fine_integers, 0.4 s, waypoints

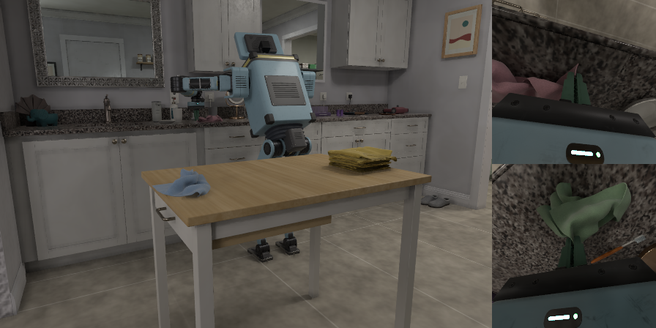R 561 -328 989, 0 0 -100, 24 97 0, 3. L 454 366 907, 0 0 -100, -1 100 0, 3. Base. Camera -1817 1126 1017, 88 -44 -18, -45 -89 -1
56144,-32814,98928,-3726,-31173,47,272,45410,36556,90741,-142,31382,5,329,0,0,0

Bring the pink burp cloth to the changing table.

51824,-29019,109355,-1888,-32841,-167,295,46393,29165,104422,-134,29963,4,438,-11,-7,0
